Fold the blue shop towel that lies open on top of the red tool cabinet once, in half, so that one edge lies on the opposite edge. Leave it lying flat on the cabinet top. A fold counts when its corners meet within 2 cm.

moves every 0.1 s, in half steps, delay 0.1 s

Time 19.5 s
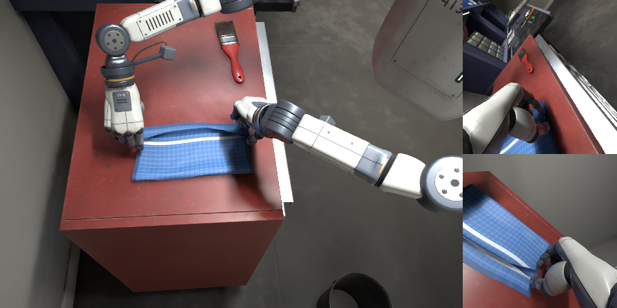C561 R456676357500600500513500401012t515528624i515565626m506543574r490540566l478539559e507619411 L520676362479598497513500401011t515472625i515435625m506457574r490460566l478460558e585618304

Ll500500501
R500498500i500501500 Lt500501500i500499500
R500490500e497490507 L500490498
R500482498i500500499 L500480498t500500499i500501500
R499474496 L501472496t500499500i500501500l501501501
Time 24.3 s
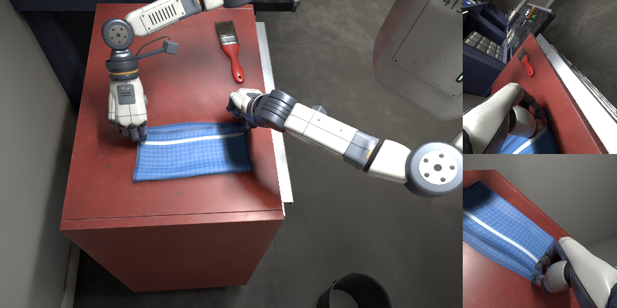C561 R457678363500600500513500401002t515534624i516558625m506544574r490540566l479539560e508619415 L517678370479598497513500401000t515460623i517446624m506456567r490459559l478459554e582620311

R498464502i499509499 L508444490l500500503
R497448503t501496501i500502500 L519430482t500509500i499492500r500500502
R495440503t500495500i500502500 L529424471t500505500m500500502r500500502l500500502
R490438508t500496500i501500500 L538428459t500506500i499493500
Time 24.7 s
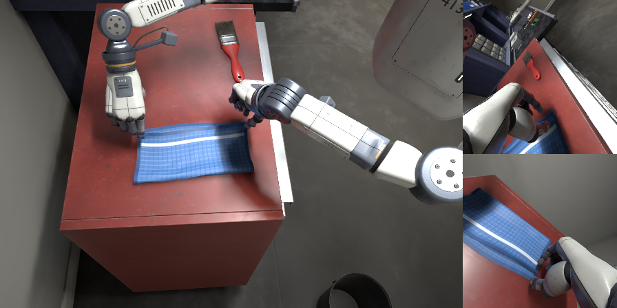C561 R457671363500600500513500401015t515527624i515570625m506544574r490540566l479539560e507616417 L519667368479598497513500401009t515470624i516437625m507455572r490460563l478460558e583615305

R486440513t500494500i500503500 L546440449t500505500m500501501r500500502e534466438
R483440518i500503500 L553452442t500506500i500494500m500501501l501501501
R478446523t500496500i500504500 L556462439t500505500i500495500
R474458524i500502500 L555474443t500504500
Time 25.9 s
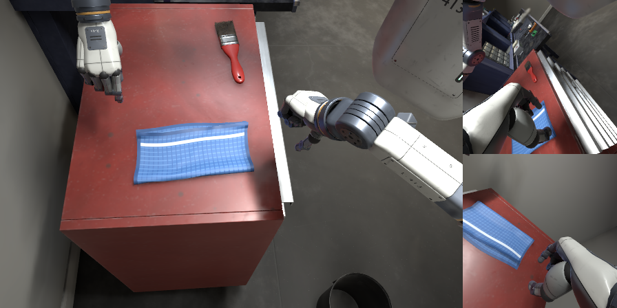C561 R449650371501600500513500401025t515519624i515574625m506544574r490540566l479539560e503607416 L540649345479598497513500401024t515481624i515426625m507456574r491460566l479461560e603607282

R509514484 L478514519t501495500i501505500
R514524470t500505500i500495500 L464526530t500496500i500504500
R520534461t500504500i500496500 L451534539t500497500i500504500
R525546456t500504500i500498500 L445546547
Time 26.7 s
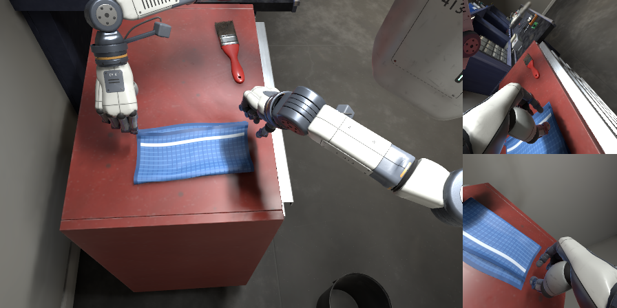C561 R456665358501600500513500401011t515528624i515563626m506544574r490540566l479539560e505615414 L522665360480598497513500401009t515471624i515437625m507456574r491460566l479461559e587613297

R510538488t500501500i500502500m499500500r500499500 L477544517i500497501l500500501
R505528493m500500501r500500501 L488532509r500500501l500500501
R502518498i499503501 L493522506
R500516502 L497520507
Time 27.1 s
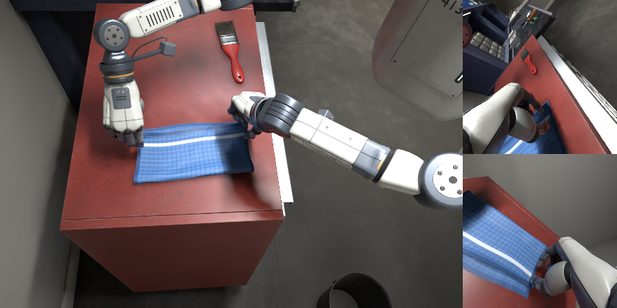C561 R457673355501600500513500401010t515529624i516564625m506544575r490540566l479539560e507619411 L518674364479598497513500401008t515470624i516436626m507457574r490460566l479461560e584618306

R500520508 L498520511
R497516515 L499516515
R497510517 L499510516
R499504515 L499506513
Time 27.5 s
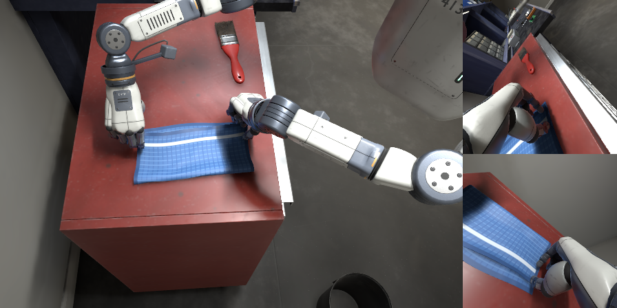C561 R457676358500600500513500401010t515529624i515564626m506544575r490540567l479539560e507620412 L518677366479598498513500401008t515470624i516436626m507457574r490460566l479461560e583620308

R500502508 L498502509
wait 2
L500500500
hold
R500500500 L500502500
R500504500 L500506500
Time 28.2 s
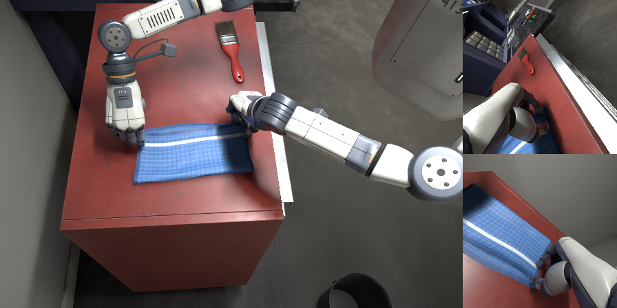C561 R457676359500600500513500401010t515529624i515564626m506544575r490540567l479539560e507620413 L517678368479598497513500401008t515470624i516436626m507457574r490460566l479461560e583620309

R500510500 L500508500
R500510500 L498508500
R500508500 Li499500500
R498508500 L500508498
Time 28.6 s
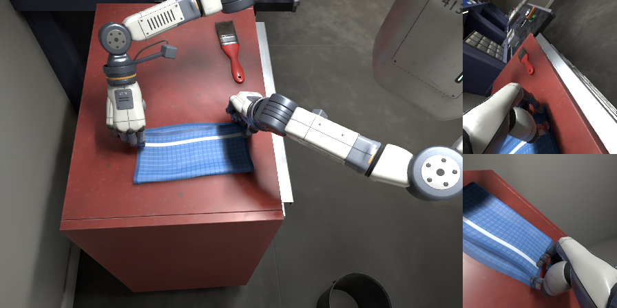C561 R457678359500600500513500401010t515529624i515564626m506544575r490540567l479539560e507620412 L517678368479598498513501401008t515470624i516437625m507457574r490460566l479461560e583621310

R498508500 Li499499500
R500510502 L500506498
Rt500501500i500499500 L500506498i500501500
Rt500506499i501494499m500500499r500500499l500500499 Lt501494499i501506499r500500499l500500499
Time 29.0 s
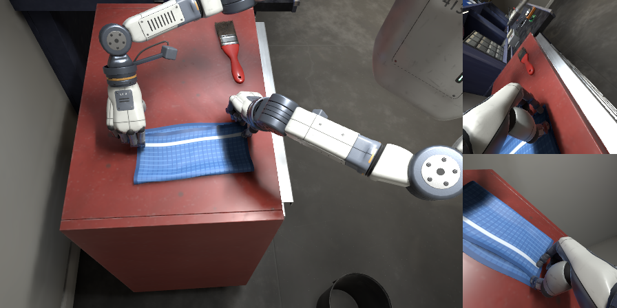C561 R457678359500600499513499401009t515529624i515563625m506544575r490540567l479539560e508620412 L517678368479598498513500401008t515470624i515437625m507457574r490460566l479461560e583621310

R498508502t501511497i502489497m500500497r500500497l500500497 Lt502489497i502511497m500500497r500500497l501500497
Rt501514496i502487495 Lt502486496i502513496
Ri502490497m500500497r500500497 L500506498i502510497m500500497r500500497
R500506500m500500497r500500497l501500497 L500506498t501491497m500500497r500500497l501500498
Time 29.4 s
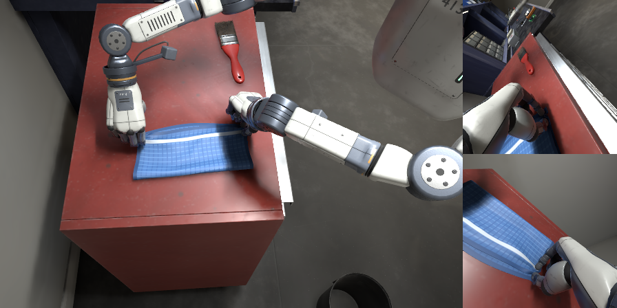C561 R457678359500600500513500401000t516538622i517554623m506544572r490540564l479539557e507620411 L517679368479598498513500401000t515464623i516443624m507457572r490460563l479461557e583621310

R500506500m500500497r500500497 Lm500500497l501500498
Rt500507498i500494498m500500497r500500497 Lt501492498i501508497m500500497r500500497l500500498
R500508502t500506499i500495499m500500497r500500497l500500498 Lt501494499i501506498m500500497r500500497l500500498
Rt500504499i500497499m500500497l500500498 L500508500m500500497l500500498
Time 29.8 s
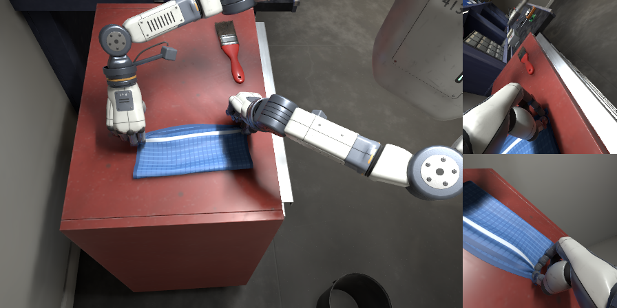C561 R457679359500600500513500401000t516538622i517553623m506544568r490540560l479539555e507620411 L517679368479598498513501401000t516461622i517446623m507457568r491460560l479461555e583621310

Rt500503500i500499500m500500497r500501497l500500498 Lt500495499i500505498m500500497r499499498l500499498
Rt500501500i500501500m500500497l500501499 Lt500497499i500503499m500500497r499499498
Rt500500501i500502501m500501499r499502500 Lt500499500i500501500m500499498
Rt500499501m500500501l500501501 L500506498t500501501i500500501m500499500r500498500l500499500
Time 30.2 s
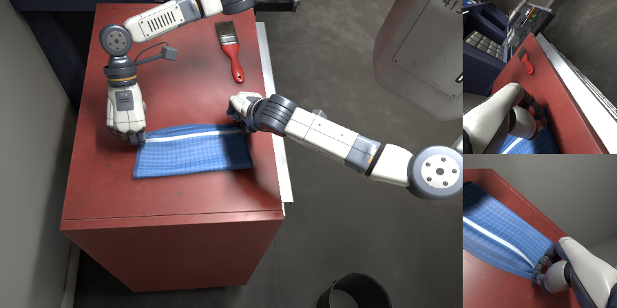C561 R457678359500600500513500401000t516539623i517553624m507544565r490541558l479540552e507620411 L517679368479598498513501401000t515461622i516445624m507457564r490459558l479460552e583621310

Rt499498501i499503501m500500503r500501503l500500502 Lt500502501i500499501m500499502
Rm500499504r500500503l500500503 Lm500500503r500499502l500500502
Rm500500504r500499503 Lm499501504r500501503l501501503
Rt500497501m500500503r500499503l501499503 Lt500502501i499498501m499501504r500501504
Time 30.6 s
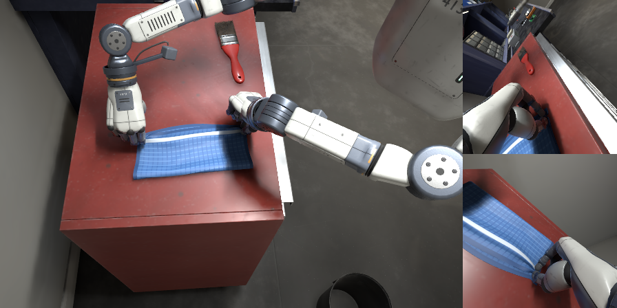C561 R457678359500600500513500401000t516539623i516554624m507544568r490541561l478540555e507620411 L517679368479598498513501401000t515462623i517445624m507456566r490458559l478459553e583621310

Rm500500503 Lm500500504l501501503
Rr500500502 Li499497501m500500503r500500503
Rl500500501 Ll500500502
R498502500500500500500i499503501m500500501r500500501 L498502500500500500500m500500502
Rl500500501 Lr500501501
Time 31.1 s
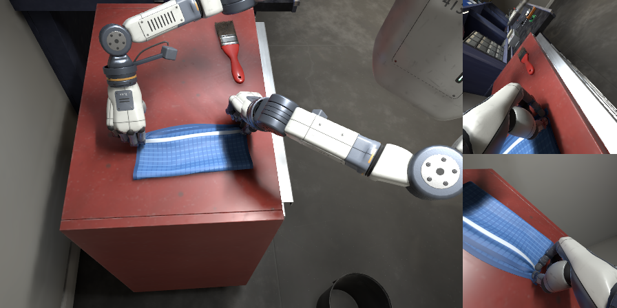C561 R457678359500600500513500401000t516539623i516555624m507544572r490541564l479539557e507620411 L517678368479598498513501401000t515462623i516445625m506457571r490459563l479461557e583621310

Rr500500501 Li500499500l500500501
L500502498
hold
R500500500t499498500 L500500500
hold
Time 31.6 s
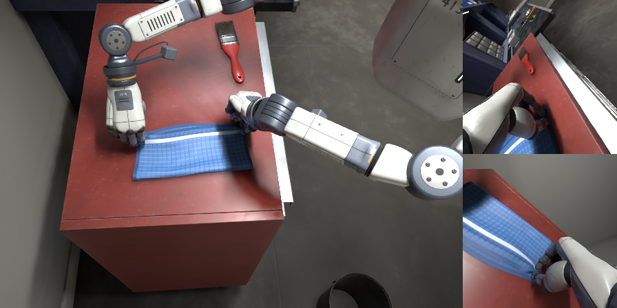C561 R457678359500600499513499401000t516537624i516556625m507544572r490541565l479539558e507620412 L517678368478598498513501401000t515463624i516443625m507456572r490460564l479460558e583621310

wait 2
Rm500500501 Lr500500501
Rt500498500i500502500 Lt500502500i499498500m500500501
Rt500496501i499506501r500500501l500500501 Lt500505501i499494501l500500501
Rt500494501i499507501m500500501 Lt500507501i499492501m500500502r500500501
Ri499507500 Lr500500501
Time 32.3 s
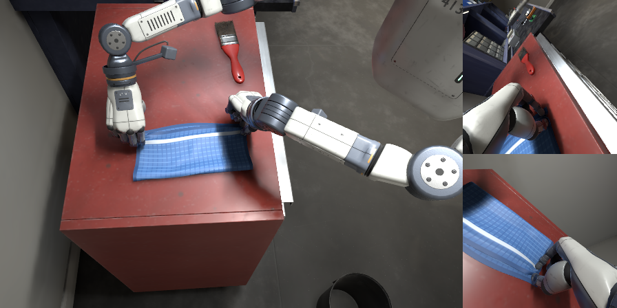C561 R457678359500600500513500401003t515534624i516558625m507544573r490541565l479539558e507620412 L517678368479598498513501401001t514465624i516442625m507456573r490460565l479460559e583621310

Rt500496500i499506500 Lt501505500i500495500
Rt500497500 Lt501504500i500496500
hold
Rt500498500i500502501 Lt501503500i499497500
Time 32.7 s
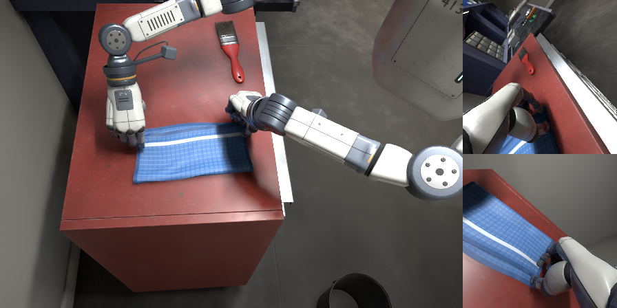C561 R457678359500600500513500401010t515529624i515565625m507544574r490541566l478539559e507620412 L517678368479598498513501401010t515471624i515435625m507456574r490460566l478460559e583621310

Li499498500
Li499499500
Lt500499500
Rt500501500 Lt500494499i501506499m500500499r500500499
Lt501488497i502511497m500500497r500500497l501500498
R500500500i499500500 L500494498t501486496i502513496
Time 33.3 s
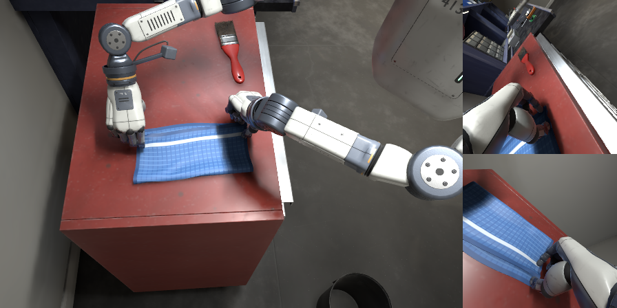C561 R457678359500600499513499401012t515528624i515566626m507544574r490541566l478539559e507620412 L517678368479598498513501401009t515470624i515436625m507456574r490460565l478460559e583621310

R500496502 L501486496500500498500t501491498i501508498m500500497r500500497l501500497
R500482502i500500499 L505466493t500498500i500501500m500500497r500500497
R498464502t500494500i500505499 L509448492t500501501i500498501l500500498
R497450503t500491500i500509500 L517432482t499505501i499495501m500500499r500500499l501500500
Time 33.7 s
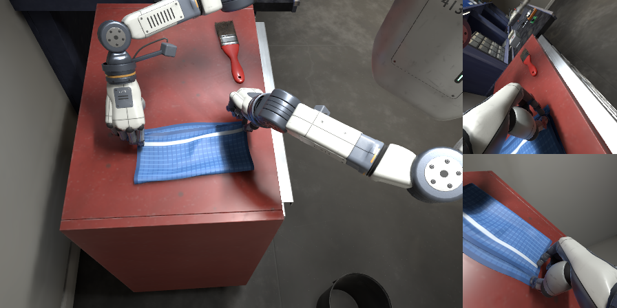C561 R457674359500600500513500401012t515528624i515566625m507544574r490541566l478539559e507619414 L518671367479598497513500401000t516461622i517444623m507456570r490460561l479460556e583618307

R495442505i500508500 L527426472t499513502i499487502m500500502r500500502l500500502
R491440508t500495500 L538432457t499518502i498483502m500501504r500500504
R486440513i500501500 L548442449t500515502r500499503e538470437
R483442516 L555454441m499500502r500500502l500500502e547474435
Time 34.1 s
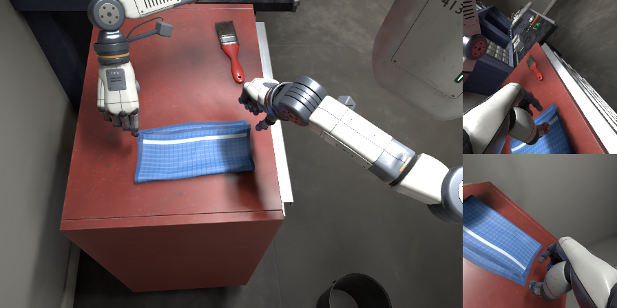C561 R455663361500600499513499401024t515520624i515574625m507544574r490541566l478539559e506615415 L524658360479598497513500401016t515475624i515430625m507457572r490460564l479460558e586613298

R478448521 L556466439m499499502r500500502
R475458526 L553476444i500499500
R475468526 L547484451m500500501
R482482520 L533492464
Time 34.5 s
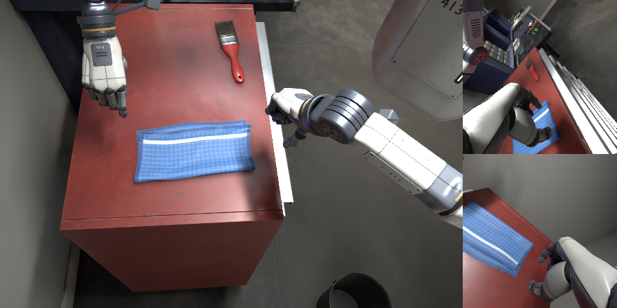C561 R450652366500600499513499401025t515519624i515574625m507544574r490541566l478539559e504610415 L536651347479598497513500401024t515481625i515426625m506456574r491460566l479461559e598609285

R486492513 L522498477
L510500490
R498500500
hold
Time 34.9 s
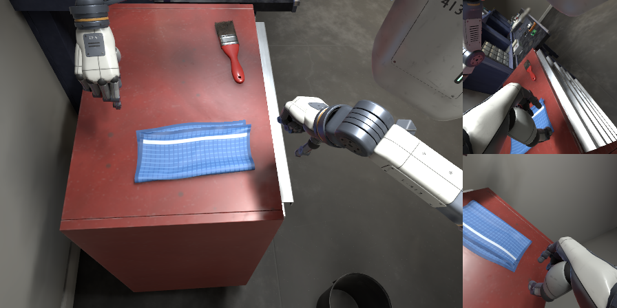C561 R448651368500600499513499401025t515519624i515574625m507544574r490541566l478539559e503608413 L540650343479598497513500401024t515481625i515425625m506457574r491460566l479460559e604609281

hold
R507504496t500512500i500488500 L492504510t500493499i500504500
R517510492 L483510524502500502500
R528520490t500512500i500487500 L470518541i500504500
R540526485t500501499i500497499 L458526554504500499500t500497500i500504500
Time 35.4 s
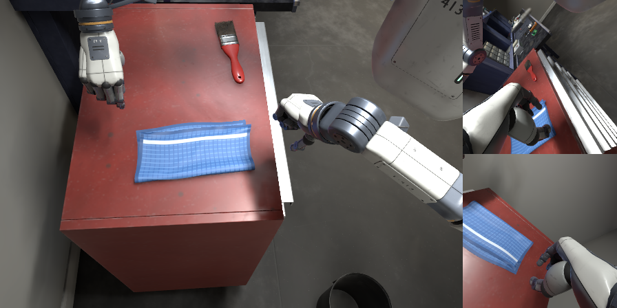C561 R451652367500600500513500401010t515529625i515564626m507544574r490541566l478539559e503609414 L538652347479598499513501401017t515475624i515428625m506457574r491460566l479460559e602609283

R547532482t501505498i501493498m500500499r500500499l501500499 L450534564504500499500t500497500i500504500
R551538479t500503500i500496500m499500500r500500501l501500500 L448540571504500501500i500504500e447518558
R549546479t500502501i500498501 L448546571504500501500t500497500i500504500e450520564
R545550482t500501501i500499501m500500501l500500501 L449550568505500503500t500497500i500504500e457526568
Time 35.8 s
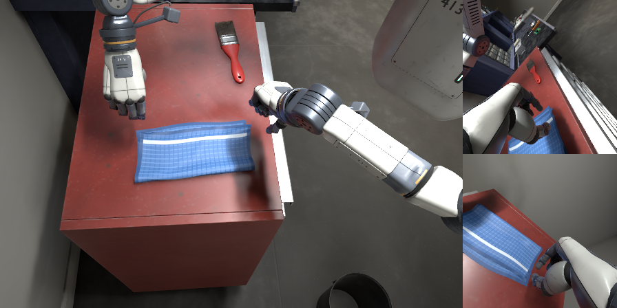C561 R461659362500600500513500401002t515534624i516558625m506544574r490541566l479539559e507613422 L527659361480598501513504401012t515472624i515432625m506457574r491460566l479460559e591613293

R536548486 L457552558505500503500t500497500i500505500e468526562
R527544490500502500500t500507498i501492498m500500499r500500499l500500499 L465550546504500501500t499497500i500505500
R517536492t500501500i500499500m499500500r500499500l501500500e505506505 L474544532504500501500t499497500i500505500
R511528496t500504499i500496499m500500499r500500499l500500499 L482536522t499497500i500505500
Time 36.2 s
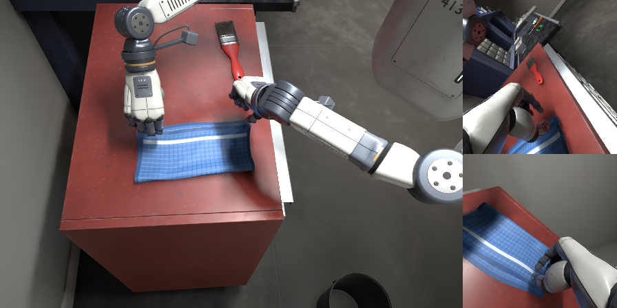C561 R468670359500600500513500401000t515537623i516553625m506544574r490540566l479539559e511617426 L517671373480598505513508401005t515468624i515438625m506457574r490460566l479460559e582620310

R505520497t500499501i500504501m500500501r500500501l500500501 L490528512502500502500t500497500i500505500
R503516497 L495518505502500502500t500496500i500505500
R502518500 L498518502i500505500
R502522500 L500520500t500496500i501505500
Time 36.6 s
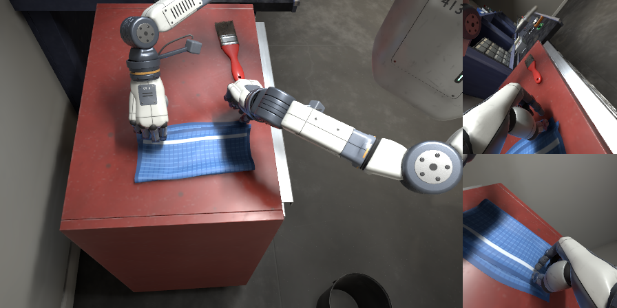C561 R469674359500600500513500401000t515537624i516557625m506544574r490540567l479539560e511617426 L516676375479598507513509401000t515465624i516443626m506457574r490460566l479460559e582622313

R500516500i499500500r500500499 L500514500t500496500i501505499
Lt500496500
Lt500496500i500502500
Lt500496500i500503500
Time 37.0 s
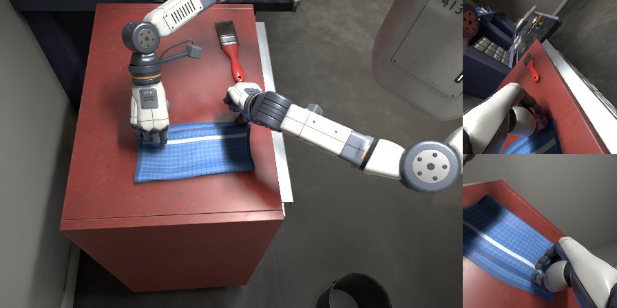C561 R469677359500600500513500401000t515536624i516557626m506544575r490540566l479539560e512619425 L516678375479597507513509401000t515461624i517447626m506457574r490460566l479460559e582623314

Lt500495500i500504499
L500502500t500494500i501506499
L500504500t500493499
L500506500t501495499i501503499
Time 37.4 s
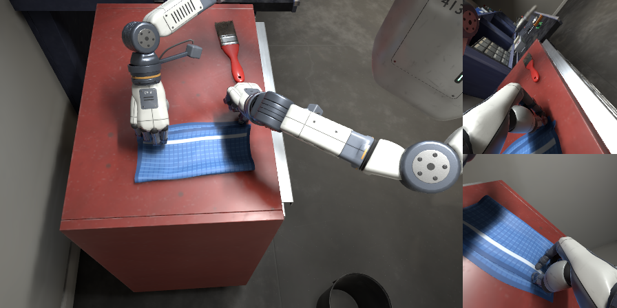C561 R469676359500600500513500401000t515536624i516557626m506544575r490540566l479539560e512619425 L516678375479597507513509401000t514459626i517448626m506457574r490460566l479460559e582623314

Lt501491496i501508497m500500499r500500499l500500499
Lt502486494i502513495m500500497r500500497l500500497
Lt502481493i503517493
Lm500500497r500500497
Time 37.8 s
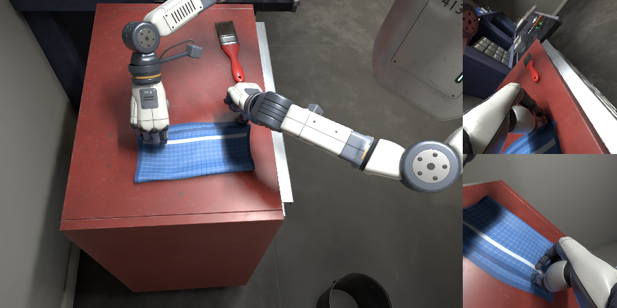C561 R469676359500600500513500401000t515536624i516557626m506544575r490540566l479539560e512619425 L516678375479597507513509401000t514460625i517451625m506457573r491460564l479460557e582623314

R500500500 Lm500500497r500500497l501499498
L498506498m500500497l501499498
Lt503480494m500500497r500500497l501499498
Lm500500497r499500497l500500498
Lm500500497l500500498
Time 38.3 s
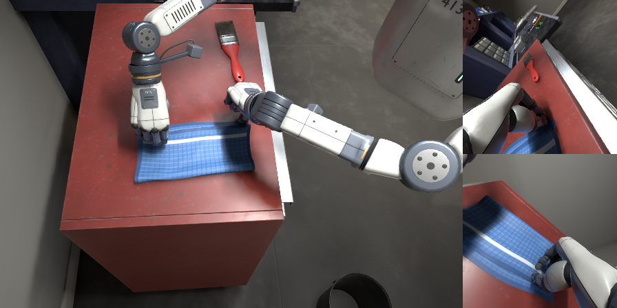C561 R469676359500600500513500401000t515536624i516557626m506544575r490540566l479539560e512619425 L516678376479597507513509401000t513460626i517452625m506457568r491460561l479459555e582623314

Lt503479493m500500497r500499497l500500498
Lt503478493i503516493m500500497r500499498l500499498
R500502500 Lm500499498
R500504500 Lm500499498r500499499
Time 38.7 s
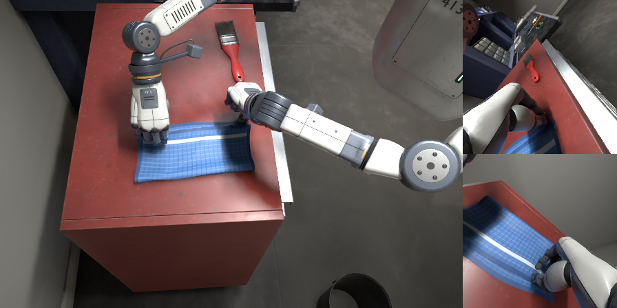C561 R469676359500600500513500401000t515536624i516557626m506544575r490540566l479539560e512619425 L516678376479597507513509401000t513459626i517451625m506456565r490459557l479459552e582623314

R500506500
R498506500 Lm500499499r500498499
R498504500
R496504499
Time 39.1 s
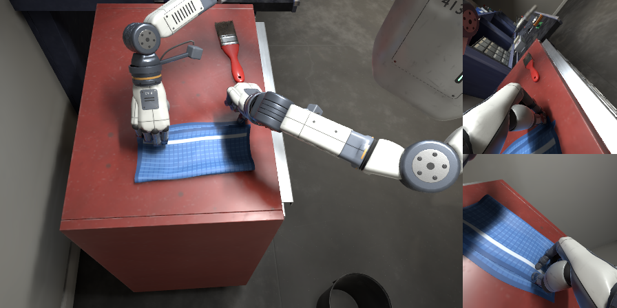C561 R469677359500600500513500401000t515536624i516557626m506544575r490540566l479539560e512619425 L516678375479597506513509401000t513458626i517449625m506455563r490458556l478458551e582623314

R494504499
R491504498 Lr499499500
R491504498
R490504500
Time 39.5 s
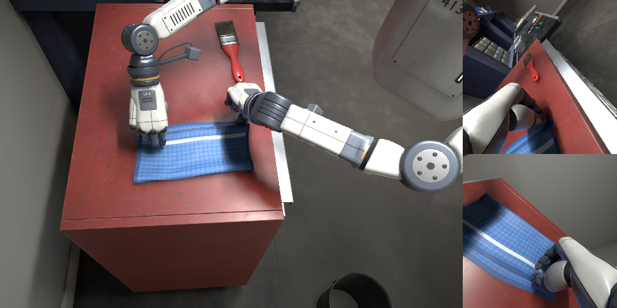C561 R468678359500600500512500401000t515536624i516557626m506544575r490540566l479539560e511620424 L516678375479597506513509401000t513458626i517449625m506455563r490457556l478458551e582623314

R490504500i500501500
R490504500
R492504500t499499500 L500506500
Lt504480493
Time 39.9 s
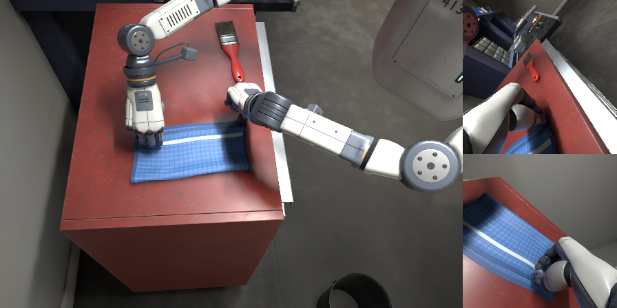C561 R466678359500600500512500401000t516537624i516557625m506544575r490540566l479539560e511620422 L516678375479597506513509401000t513457626i517449625m506455563r490457556l478458551e582623314

Rt498499500
hold
hold
Rt498499500
Ri499502500
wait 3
Rt500503499i500498499m500500499l500500499
Rt501507498i501493498m500500497r500500497l500500497
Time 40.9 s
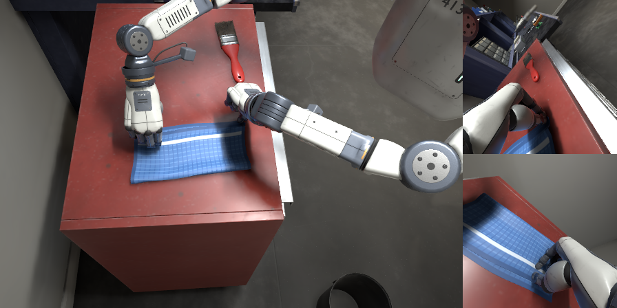C561 R466678359500600500512500401000t515537624i516557625m506544575r490540566l479539560e511620422 L516678375478597506513509401000t512457625i517449625m506455563r490457556l478458551e582623314

Rt501508498i501492498l501500497
Rt500508498i501493498m500500497r500500497
Rm500500497r500500497l501501497
Rt500504499i500497499m500500497
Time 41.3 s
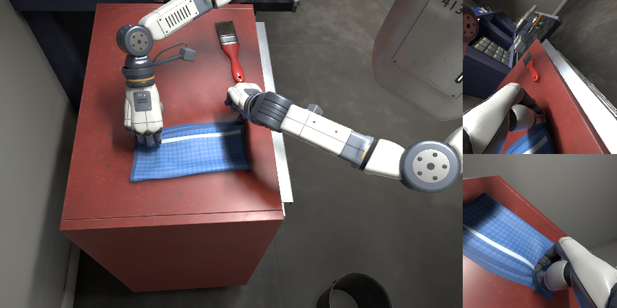C561 R466678359500600500512500401000t516542623i517552624m506544571r490540563l479539557e511620422 L516678375479597506513509401000t512457625i517449625m506455563r490457556l478458551e582623314

Rt500501500i500499500m500500497r500500497
Rt499500500i500501500m500500497r500501497l500500498
Rt500499500r499501499l500501499
Rt500499500i500501500m500500499
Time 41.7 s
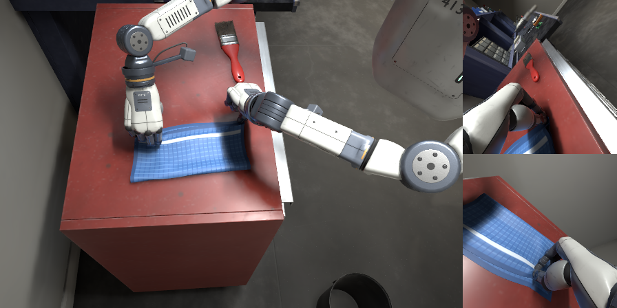C561 R466678359500600500512500401000t515541623i517554624m506544568r490541559l479540554e511620422 L516678375478597506513509401000t512457625i517449626m506455563r490457556l478458551e582623314

Rm500500502r500500502l500500502
Rt500498501i500501501r500500503
Rm500500503l500499503
Rr500500502
Rm500500502r500500502
Rm500500502l501499501
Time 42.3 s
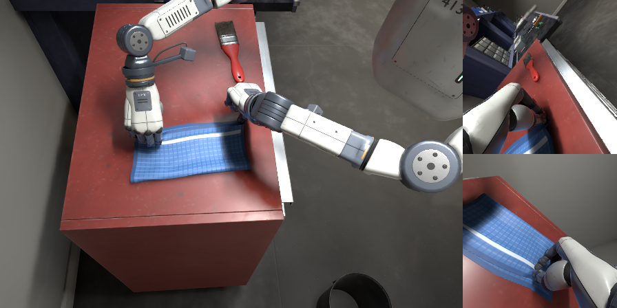C561 R466678359500600500512500401000t515540624i517555625m506544571r490541564l479539557e511620422 L516678375478597506513509401000t512457625i517449626m506455563r490457556l478458551e582623314

hold
Rr500500501
Rl500500501
Rm500500501
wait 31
R500496500
R500488500i500501500r500500501
R498480500t500497500i499502500m500500501 L500498500
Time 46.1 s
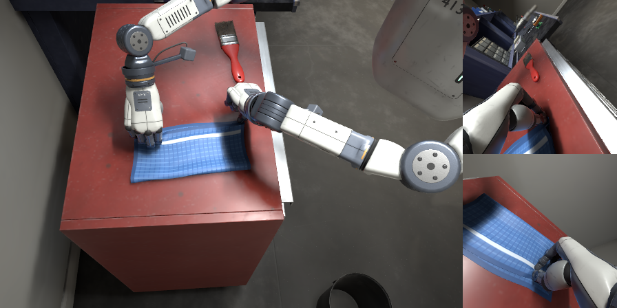C561 R466677359500600500512500401000t515540624i517555625m506544573r490541564l479539559e511620422 L516678375479597506513509401000t512457625i517449625m506455563r490457556l478458551e582623314

R498474500t500495500i499505500l500500501 L500490500
R496464501t500490500i499510500 L500478500t503487496i502512495m500500502r500501502l500500501
R494452501t500493500i499507500r500499501 L502468498t503496498i501504498m500503505r500501503l501503503
R491442504t500489500i499510500 L505452493t502516500i498485501m500501507r500502508l501502505
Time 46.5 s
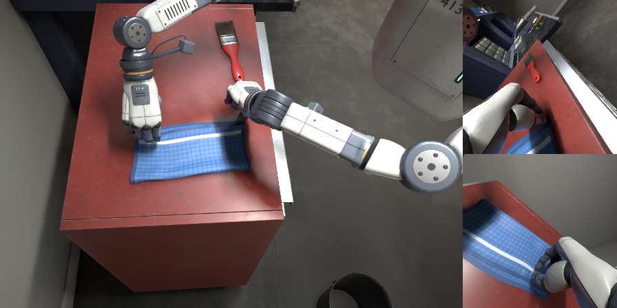C561 R465672359500600500512500401002t515535624i516559625m506544574r490541565l478539559e510618423 L516676375479597506513509401000t513457625i517449626m506455563r490457556l478458551e582622313

R483436506t500494500i499506500 L512436487t502504499i499496500m500502508r500502507l500501504
R475438509t500490500i500510500 L524428477t501514499i498487500m500500503l500500503
R466442513 L535430462t500502499i499498499m500500502r500501503
R456450516 L546438449t500514500i499487500m500500502r500500502l500500502e534464427
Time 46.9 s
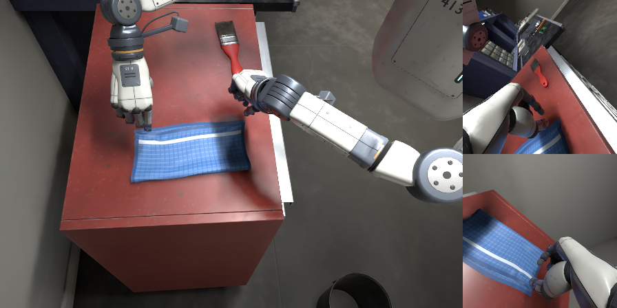C561 R461657361500600500512500401020t515523624i515571625m506544574r490540566l478539559e507612422 L520661371478597506513509401004t515467625i515439626m506457571r490460564l478461557e584616303

R451458519500498500500 L553448444502500500500t500512500i500488500m500500502e541464426
R449470519 L559462440m500500502l500500502
R454482516 L562472438l501500501
R468490511 L559484440l501500501
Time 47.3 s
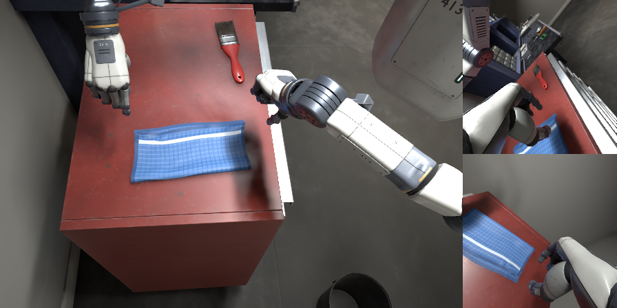C561 R452650364500600499513499401024t515520624i515574625m506544574r490540566l478539559e504609416 L530652361478597507513510401022t515479625i515427626m506457573r490460566l478461559e592611291

R481496508 L550490448
R491498504 L535496464500500498500
L520498479
L510500492
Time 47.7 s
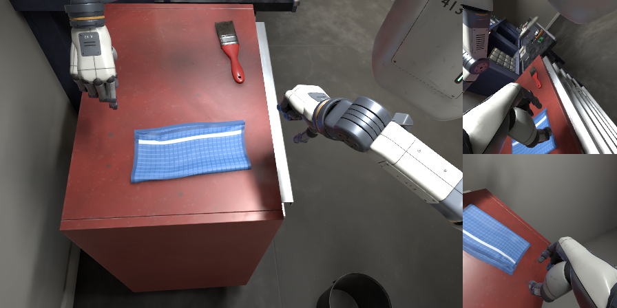C561 R447648366500600499513499401025t515520624i515574625m506544574r490540566l478539559e502607410 L541649350478597507513510401024t515481624i515426626m506457574r490460566l479461559e604611282

hold
hold
hold
hold
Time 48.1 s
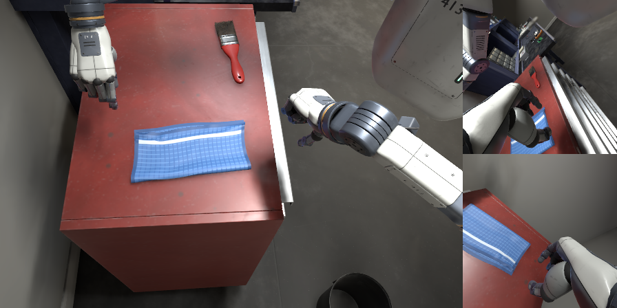C561 R447648366500600499513499401025t515520624i515574625m506544574r490540566l478539559e502607410 L542649348479597507513510401024t515481624i515426626m506457574r490460566l479461559e605611281

hold
hold
hold
hold
